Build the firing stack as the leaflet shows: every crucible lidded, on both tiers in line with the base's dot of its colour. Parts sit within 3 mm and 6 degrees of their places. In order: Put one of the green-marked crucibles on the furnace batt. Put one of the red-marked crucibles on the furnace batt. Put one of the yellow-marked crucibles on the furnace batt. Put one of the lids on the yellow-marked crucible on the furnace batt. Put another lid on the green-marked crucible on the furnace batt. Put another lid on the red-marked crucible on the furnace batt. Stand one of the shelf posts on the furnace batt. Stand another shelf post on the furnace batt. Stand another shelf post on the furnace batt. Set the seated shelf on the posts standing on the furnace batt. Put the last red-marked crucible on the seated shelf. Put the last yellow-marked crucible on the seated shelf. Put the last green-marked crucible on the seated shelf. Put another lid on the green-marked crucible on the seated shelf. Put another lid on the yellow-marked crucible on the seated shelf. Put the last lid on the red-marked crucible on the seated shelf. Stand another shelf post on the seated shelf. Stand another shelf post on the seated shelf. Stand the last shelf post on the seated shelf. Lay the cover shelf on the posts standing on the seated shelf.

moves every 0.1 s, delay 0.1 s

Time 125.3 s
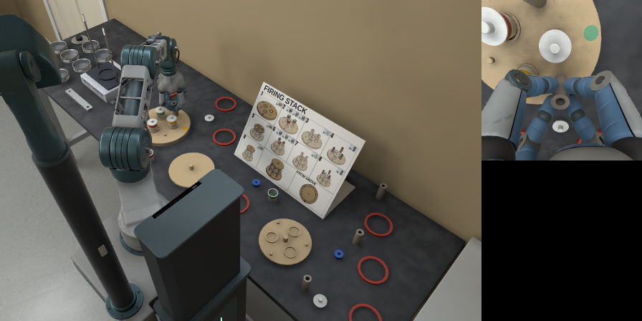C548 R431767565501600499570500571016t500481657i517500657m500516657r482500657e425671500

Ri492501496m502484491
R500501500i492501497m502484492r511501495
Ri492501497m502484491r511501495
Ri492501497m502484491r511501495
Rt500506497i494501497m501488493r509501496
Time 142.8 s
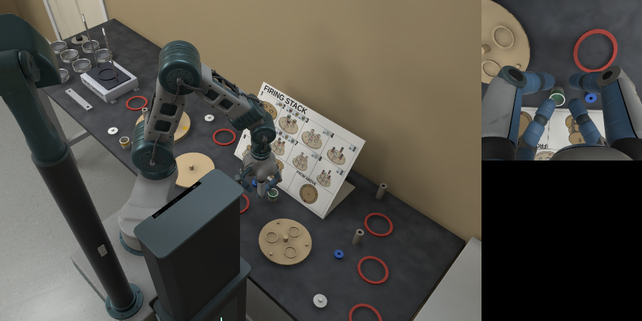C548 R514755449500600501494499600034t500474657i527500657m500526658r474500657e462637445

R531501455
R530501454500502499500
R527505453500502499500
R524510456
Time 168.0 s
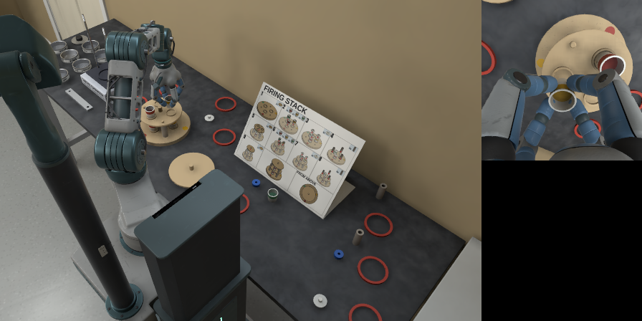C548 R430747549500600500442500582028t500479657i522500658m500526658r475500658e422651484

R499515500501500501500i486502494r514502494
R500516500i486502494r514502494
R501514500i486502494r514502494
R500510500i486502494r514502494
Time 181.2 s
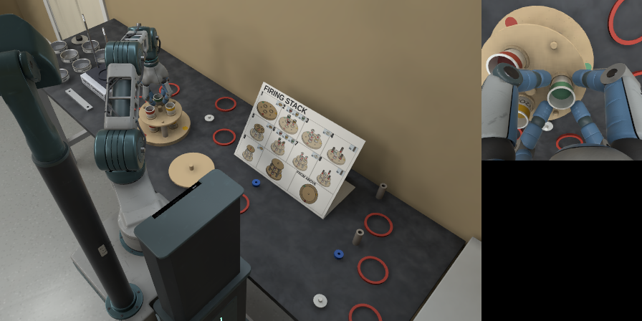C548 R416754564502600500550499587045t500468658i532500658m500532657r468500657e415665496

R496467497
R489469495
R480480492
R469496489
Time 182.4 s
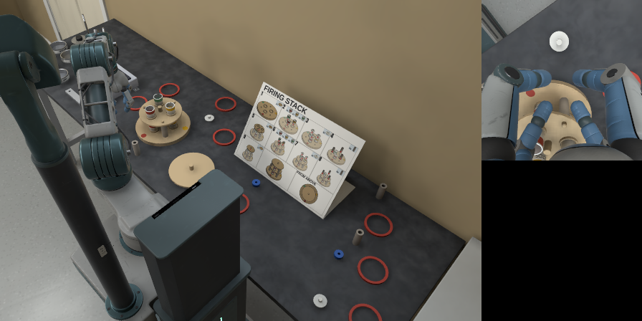C548 R380756550501600500550500587045t500468658i532500658m500532657r468500657e394661486

R480525492
R492518497
hold
R499501500
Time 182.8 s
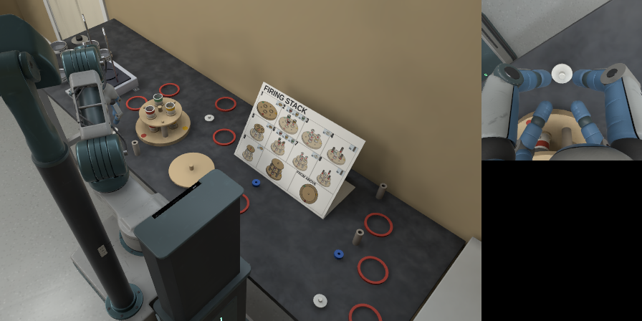C548 R370766546500600500550500587045t500468658i532500658m500532657r468500657e388665486

hold
hold
R500507500
R500515500
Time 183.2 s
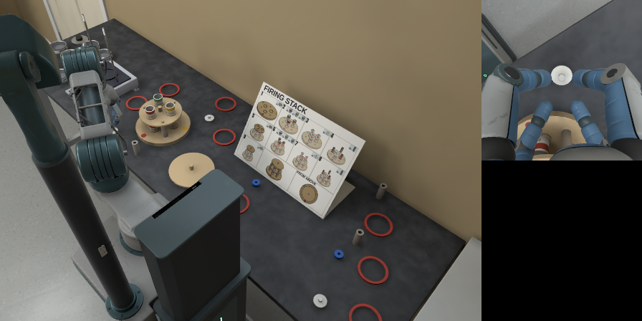C548 R369766546500600500550500587045t500468658i532500658m500532657r468500657e388665486

R500523500
R500528500
R500524500
R500516500
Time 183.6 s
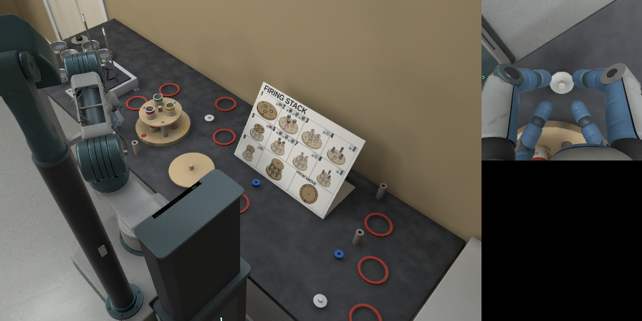C548 R369774546500600500550500587045t500468658i532500658m500532657r468500657e388670489

R500507499
R500503499
hold
hold
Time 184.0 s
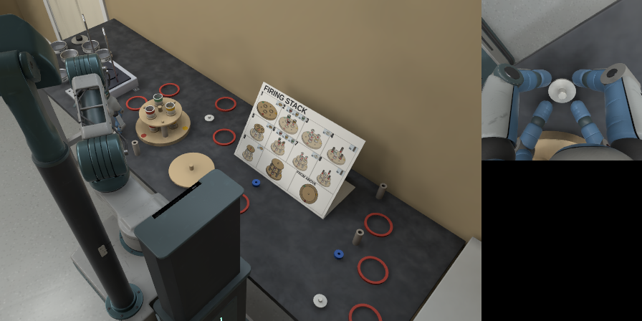C548 R369780546500600500550500587045t500468658i532500658m500532657r468500657e387673490

Rt500507500i493500500m500494500r505500500
Rt500513500i487500500m500488500r512500500
Rt500513500
Rt500513500i487500500m500488500r512500500
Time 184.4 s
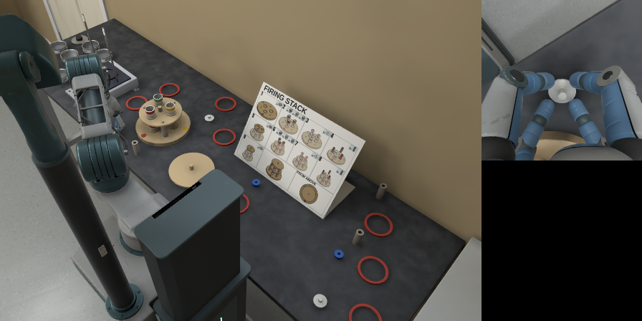C548 R369780546500600500550500587031t500476658i525500658m500526658r474500658e387673490

Rt500504498i496500498m500496498r502500499
Rt500505496i492500495m500493496r506500496
Rt500508496i488500494m500489495r510500495
Rt500509497i488500496m500488496r512500496
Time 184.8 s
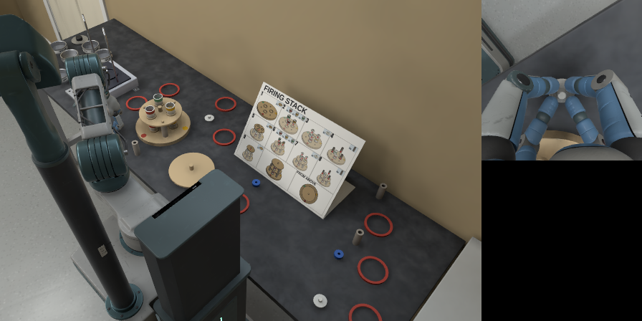C548 R369779546500600500550500587019t500482657i518500656m500520656r480500656e387672490

R500501500t500510497i487500496m500487496r513500496
R500500500t500511496i486500494m500485494r514500494
R500498500t500511495i485500493m500484493r515500493
R500493500t500512494i484500492m500483492r516500492
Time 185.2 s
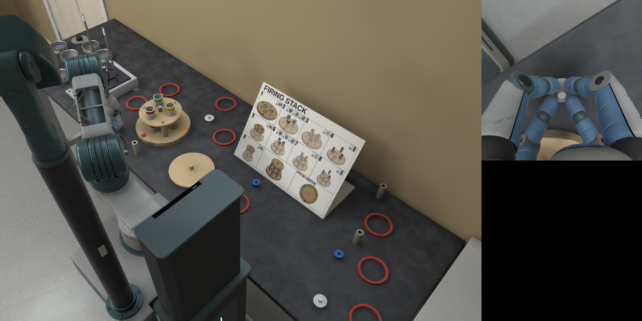C548 R369779546500600500550500587018t500483658i518500658m500520658r480500658e387672489

R501487501t500513494i483500491m500482491r517500492
R509476503i482500490m500481490r518500491
R519466507
R530462511
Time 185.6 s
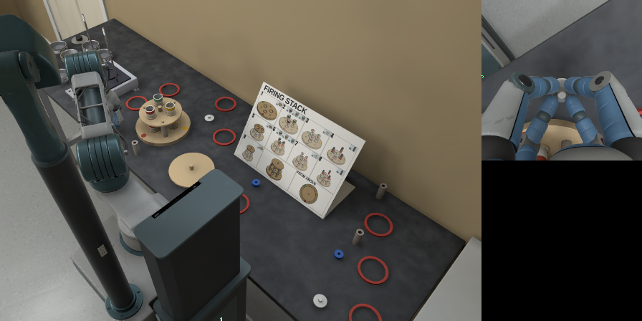C548 R372771547500600500550500587018t500483658i518500658m500520658r480500658e388669488

R537463512
R541463515
R542463516
R543466516
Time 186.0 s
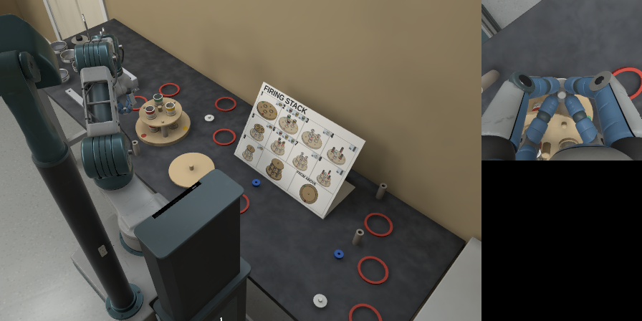C548 R387755552500600500550500587018t500483658i518500658m500520658r480500658e398661487

R544469517
R545473518
R544478519
R537490515
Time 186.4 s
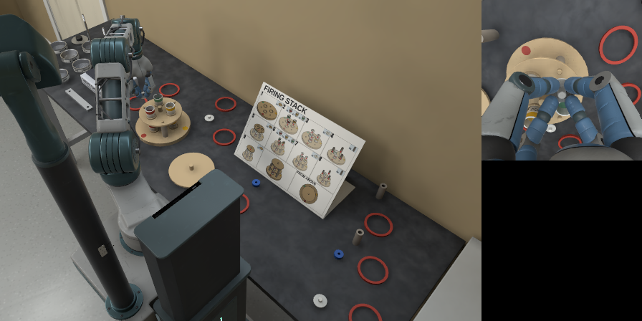C548 R406743560500600500550500587018t500483658i518500658m500520658r480500658e409658489

R528502510
R516511506
R507514503
R502511501
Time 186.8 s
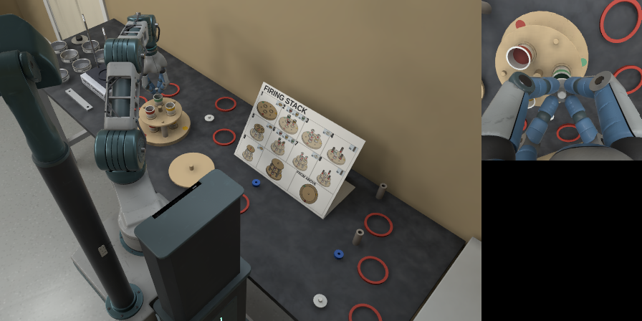C548 R417744564500600500550500587018t500483658i518500658m500520658r480500658e416661493

hold
hold
hold
R498502499
R496505498
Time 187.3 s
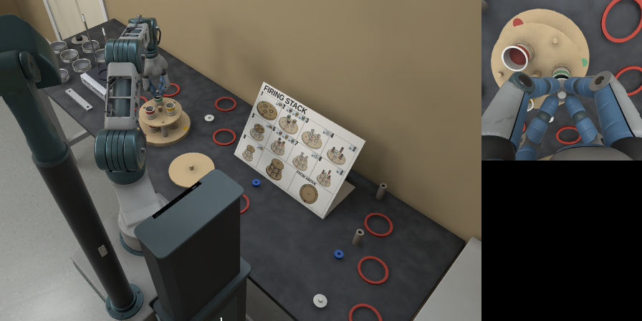C548 R417746564500600500550500587018t500483658i518500658m500520658r480500658e417662494

R497507499500499500500
R499507501
R500505501
hold
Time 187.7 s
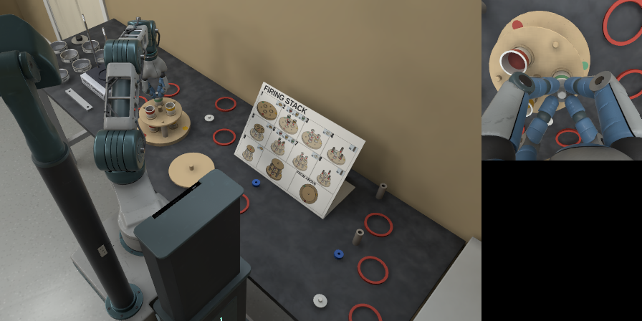C548 R416748564500600500549500587018t500483658i518500658m500520658r480500658e416663494

hold
hold
Ri482500491m500482491
Rt500506496i490500494m500489494r511500494
Rt500494498i503500498m500502498r498500498
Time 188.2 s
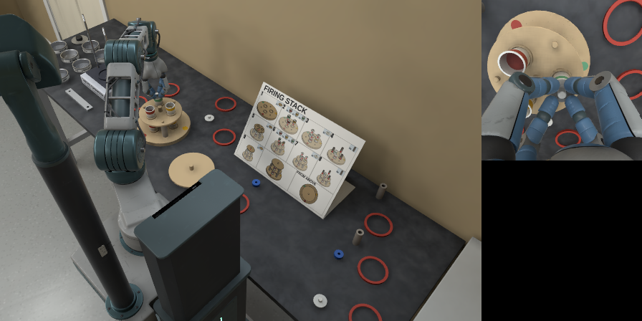C548 R416749564500600500549500587018t500483658i518500658m500520658r480500658e416663494

Rt500486500i513500500m500511500r489500500
Rt500485500i515500500m500513500r487500500
Rt500489501
Rt500496500i506500500m500505500r495500500
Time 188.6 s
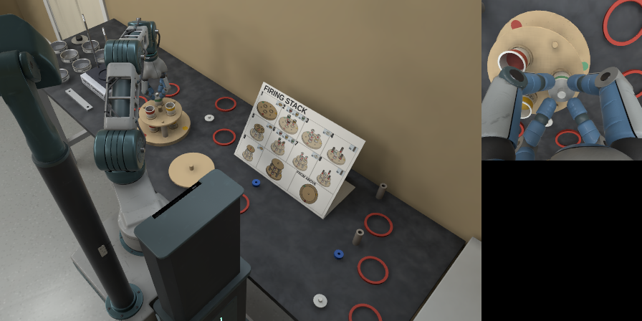C548 R416749564500600500549500587031t500475657i523500657m500524657r476500657e416663494

hold
R500498500
R500492500
R501484501
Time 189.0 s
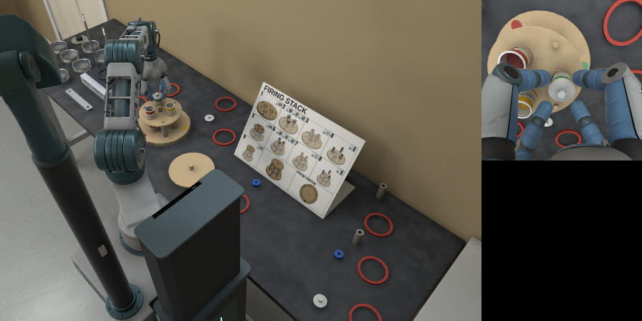C548 R416749564500600500549500587045t500468657i532500657m500532657r468500657e416663494

R505479501
R511479501
R524487502
R535498502500499500500
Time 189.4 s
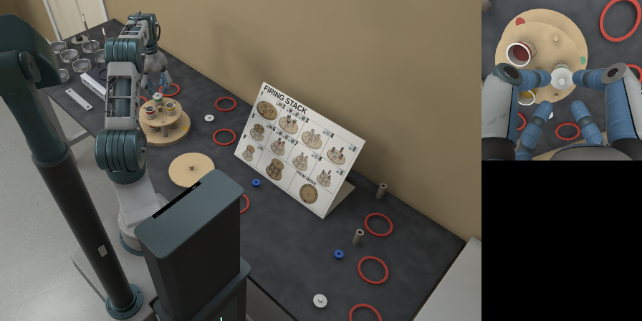C548 R418741564500600500549500587045t500468657i532500657m500532657r468500657e417661493

R544508501500497500500
R547515501500496500500
R548518501500496500500
R548521500500496500500
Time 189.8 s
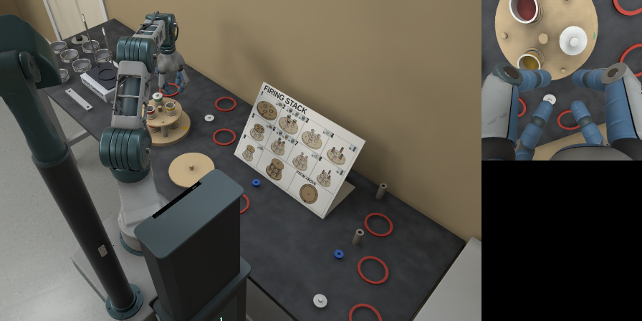C548 R435743565500600500546500589045t500468657i532500657m500532657r468500657e427662495

R547523499500495500500
R546527498500496500500
R541532500500497500500
R534534501500497499500
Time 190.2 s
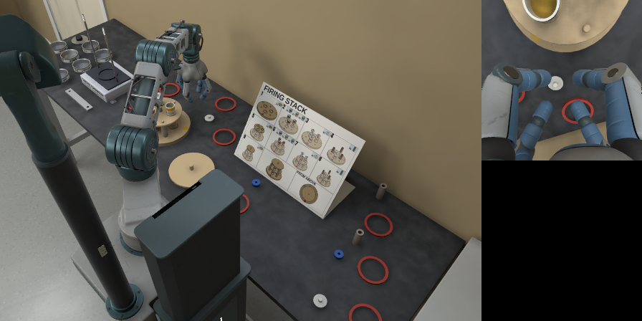C548 R453751564500600500540500592045t500468657i532500657m500532657r468500657e439667498

R520531501501498499500
R509524500
R502513499
hold
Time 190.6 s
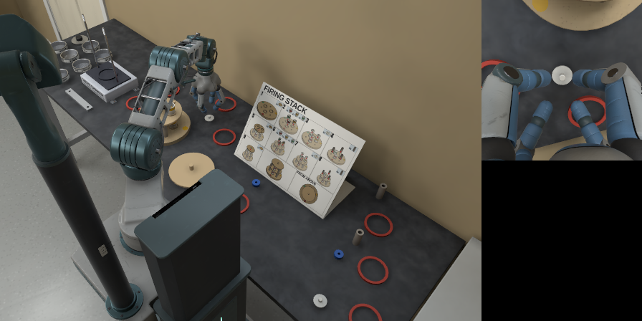C548 R465766565500600500537500593045t500468657i532500657m500532657r468500657e445674501

R500500500
hold
R500501500
R499506501
R499513501
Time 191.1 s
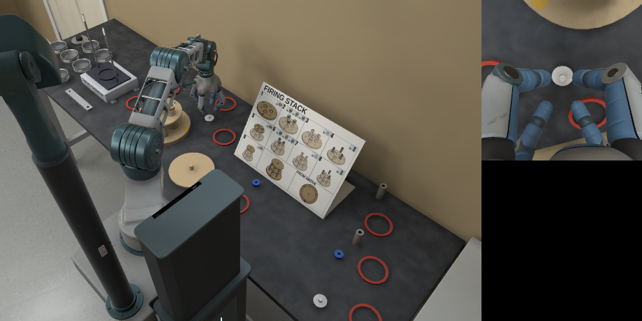C548 R465767565500600500537500593045t500468657i532500657m500532657r468500657e445674501

R499521501
R500526500
R500522501
R501515501
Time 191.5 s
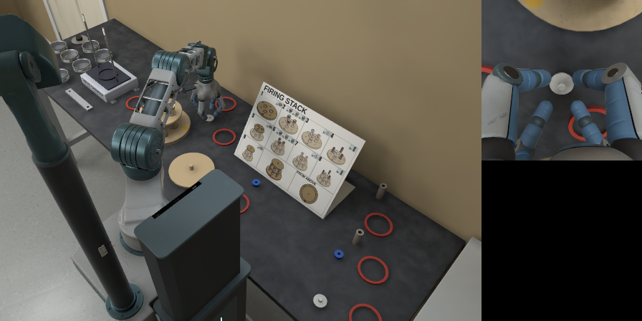C548 R465775565500600500537500593045t500468657i532500657m500532657r468500657e446679503

R501507500
R500502500
hold
hold
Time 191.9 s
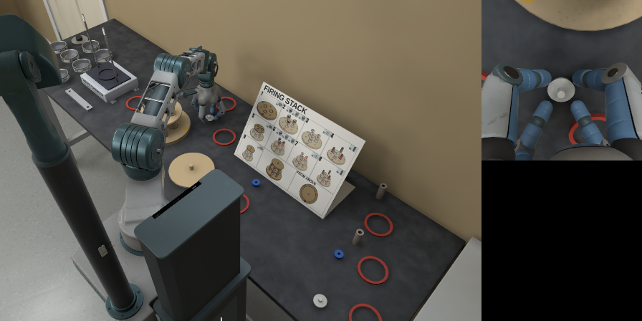C548 R465779565500600500537500593045t500468657i532500657m500532657r468500657e446681504

Rt500506500i495500500m500494500r505500500
Rt500512500i489500500m500488500r511500500
Rt500512500i489500500m500488500r511500500
Rt500512500i489500500m500488500r511500500
Rt500503500i491500500m500499500r508500500
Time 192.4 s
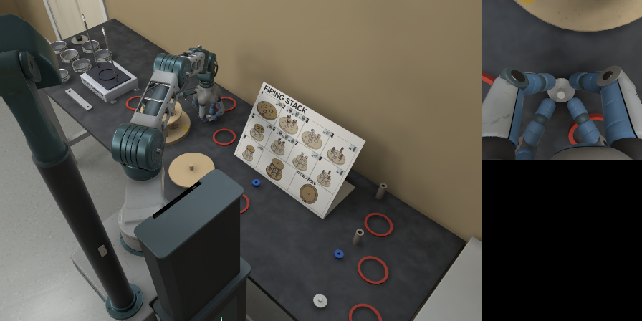C548 R465779565500600500537500593031t500475658i527500657m500525658r474500657e446681503

Rt500505498i494500498m500492497r506500498
Rt500508495i489500494m500487493r512500494
Rt500511494i486500491m500482491r516500491
hold
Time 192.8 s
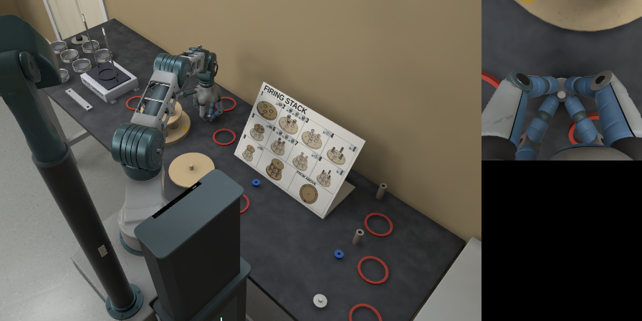C548 R465779565500600500537500593019t500481657i518500657m500520657r481500657e446681503

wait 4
R500499499
R500496499
R500492500
R500488500
